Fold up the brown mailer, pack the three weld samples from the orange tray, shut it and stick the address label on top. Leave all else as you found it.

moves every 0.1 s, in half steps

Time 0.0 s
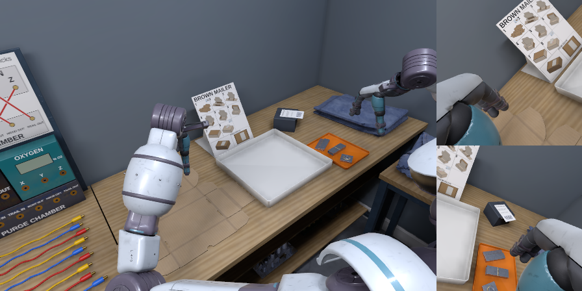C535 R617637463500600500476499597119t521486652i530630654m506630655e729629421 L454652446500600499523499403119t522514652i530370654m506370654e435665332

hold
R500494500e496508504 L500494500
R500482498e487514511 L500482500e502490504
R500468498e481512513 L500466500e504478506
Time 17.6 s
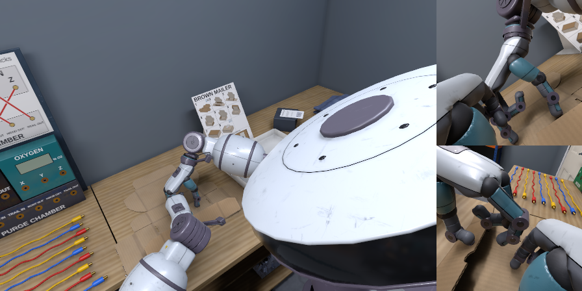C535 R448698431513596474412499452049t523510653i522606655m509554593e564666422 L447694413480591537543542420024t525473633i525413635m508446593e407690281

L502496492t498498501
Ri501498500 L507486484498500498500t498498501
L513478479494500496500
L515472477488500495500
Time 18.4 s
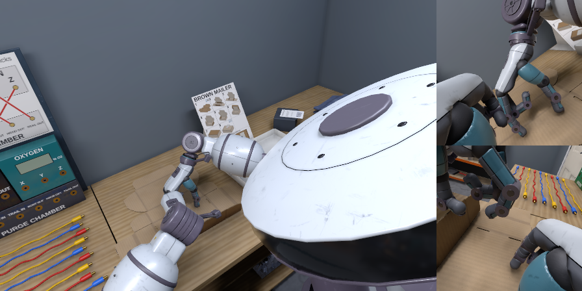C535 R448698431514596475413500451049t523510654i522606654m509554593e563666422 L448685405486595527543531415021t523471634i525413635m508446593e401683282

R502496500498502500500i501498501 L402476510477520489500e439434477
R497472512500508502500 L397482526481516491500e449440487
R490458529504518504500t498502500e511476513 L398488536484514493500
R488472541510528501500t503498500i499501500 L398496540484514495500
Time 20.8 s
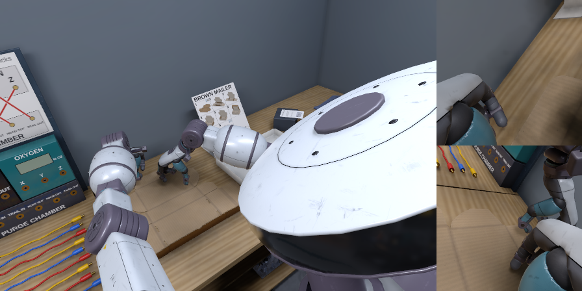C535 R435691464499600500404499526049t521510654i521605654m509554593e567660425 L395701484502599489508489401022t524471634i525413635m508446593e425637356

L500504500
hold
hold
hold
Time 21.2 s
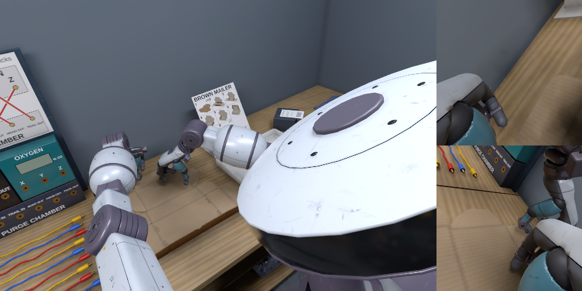C535 R435691464499600500404499526049t521510654i521605654m509554593e567660425 L394701485501599490508490401022t524471634i525413635m508446593e425637356

hold
R500502500
R500504500
L500502500
hold
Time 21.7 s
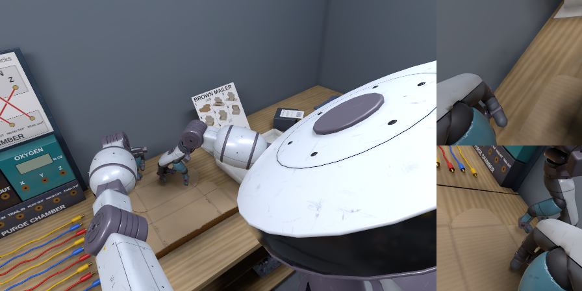C535 R435692464499600500404499526049t521510654i521605654m509554593e567660425 L394701484501599490508490401022t524471634i525413635m508446593e425637356

hold
R500502500 L500504500
R500516502500502500500 L504518502500502500500
R500530506 L508532504
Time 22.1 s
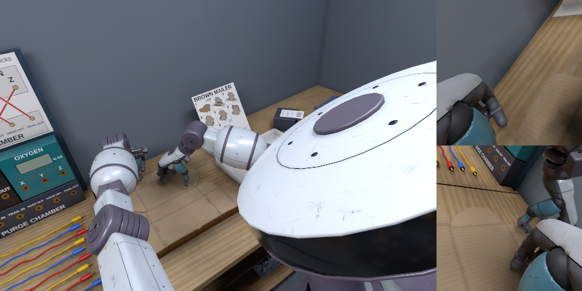C535 R435694464500600500404500527049t521510654i521605654m509554593e567661425 L395704485501599490507490401022t524471634i525413635m508446593e426637356

R500538504500502500500 L506536502500502502500
R500534502 L502526500
R500534500 L500514500i500500501
R500536500 L500514498
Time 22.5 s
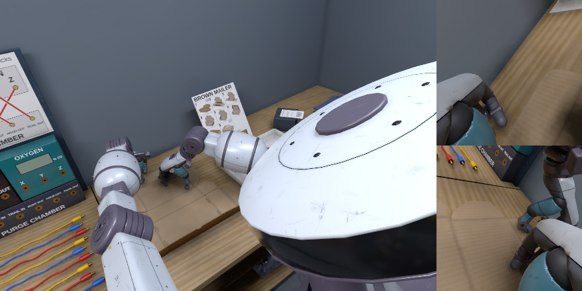C535 R435698465499600500404499528049t521510653i521605654m509554593e567663423 L396707485500600491507491401021t524471634i525413634m508446593e428638357

R500544500
R500550500i501501501 Li500499502
hold
Rt501501500i501502501
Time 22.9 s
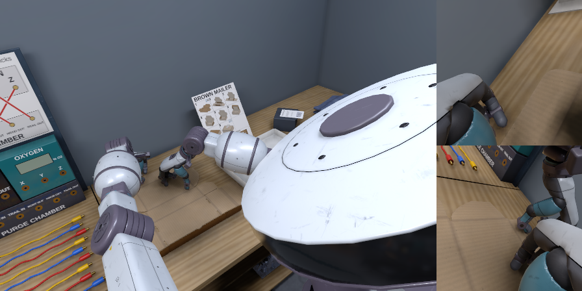C535 R435698465498600501404498528049t520510653i521604655m509554593e567663423 L396706484500600491507491401022t524471633i525413634m508446593e428638357

hold
Rt502502500
Ri502503500
R502554502 L498512502i499499503
R502556502 L498510502
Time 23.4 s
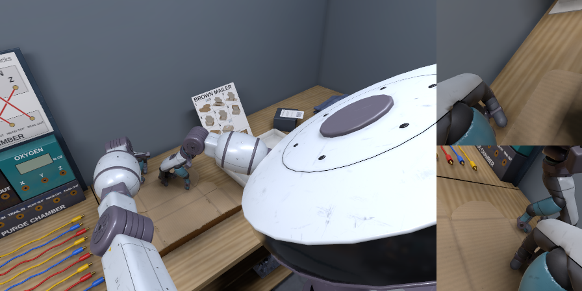C535 R435698465498600501404498528049t521510653i521605654m509554593e567664423 L396706484500600491507491401022t524471633i525413636m508446593e428639357

R500558500t502502501i502503501 L500512498
R500562500 L502514494
L504514492
Ri501504501 L504516494i500500501
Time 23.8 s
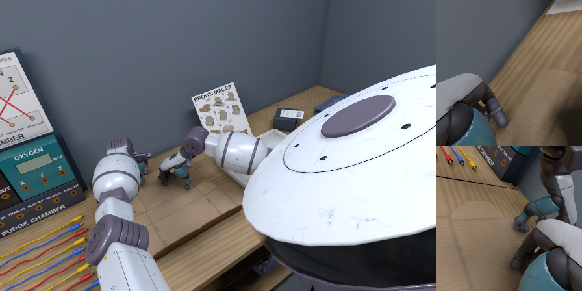C535 R435698465498600501404498528049t521510653i522605655m509554593e567664423 L398706482500600491507491401022t524471633i525412637m508446593e425642354

L502516496i500500499
Rt502503501 L502516496
L500516498i500502499
Ri501505500 Li500505500
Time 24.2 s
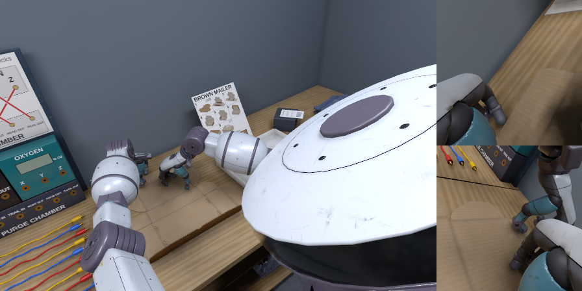C535 R435698465498600501404498528049t521509653i521604655m509554593e567664423 L398706481500600491507491401024t524471633i524408636m508446593e422645351

Ri501506500 Li501506499
Li501507499
Li501508499
Rt502504500 L500514502i501509498
Ri501506499 L502512498i501509498
Ri501507499 L502508496i502510497
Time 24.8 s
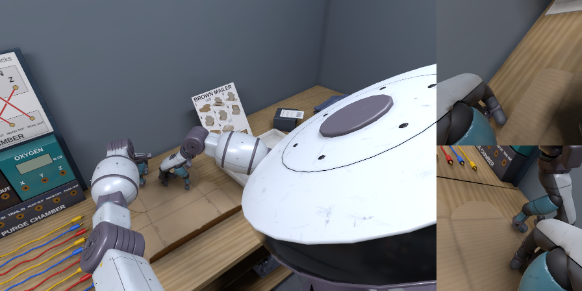C535 R435698465498600501404498528049t521510653i522605654m509554593e567664423 L398705481500600491508491401025t524471633i524407637m508446593e422645351

L504504496i502512497
L504500496i502514496
L506496496i503515495
Rt502505501i501507501 L508496496i503517494e483500489
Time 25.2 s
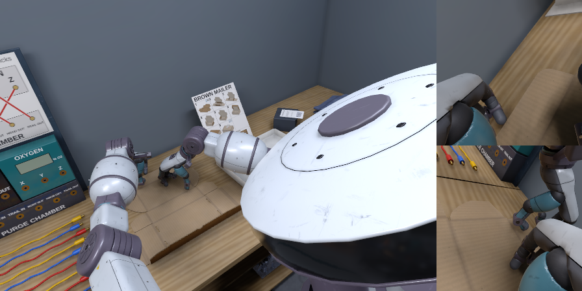C535 R435698465499600500404499528050t521509653i522604654m509554593e567664423 L398703480500600491508491401025t524471633i524406638m508446593e420646349

Re508516492 L508496496i503518493
Rt502506501i500508501 L510494495i503519492
L510492493i504520492
Rt502507500i500510500 L512490491i504521491
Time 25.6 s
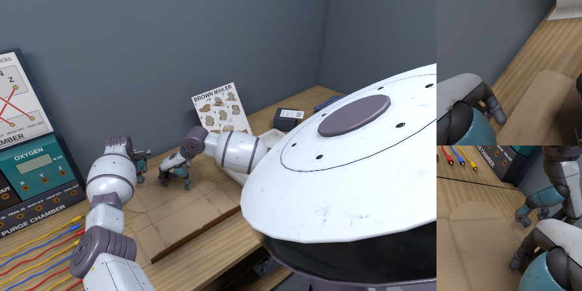C535 R435698465498600500404498527049t521509653i522603655m509554593e567663424 L399699479500600491509491401025t524471633i524407637m508446593e418645347

Rt502508500i499510500 L513490487i504521491
Ri499510500 L515494485i504521491
Ri499510500 L517502479i503519493
Rt502507501i499510500 L515502479i502511497
